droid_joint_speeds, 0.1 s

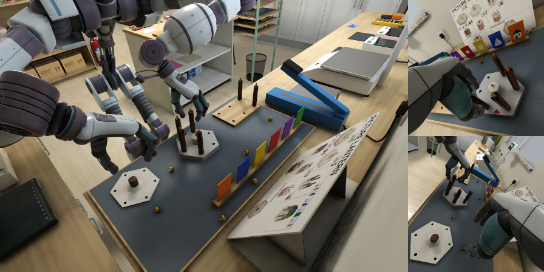R joints 92 57 -52 89 105 -83 -52, 742 -326 214, 0 0 -100, 17 99 0, 62, tips 21 17 153, 30 99 155, 5 99 155. L joints 122 23 -106 122 56 -100 126, 613 -19 121, 1 4 -100, -89 -46 -2, 43, tips 21 -26 153, 30 -89 154, 6 -90 155. Torso joints 428. Base. Camera 1161 -437 610, -57 49 -66, 70 71 -7

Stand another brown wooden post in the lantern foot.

[0.00, 0.00, 0.00, 0.00, 0.00, 0.00, 0.00, 0.48, 0.000, 0.000, 0.000, 0.000, 0.000, 0.000, 0.000, 0.000, 0.000, 0.01, 0.00, 0.01, 0.00, 0.01, -0.01, -0.01, 0.64, 0.000, 0.000, 0.000, 0.000, 0.000, 0.000, 0.000, 0.000, 0.000, 0.000, 0.000, 0.000, 0.00]
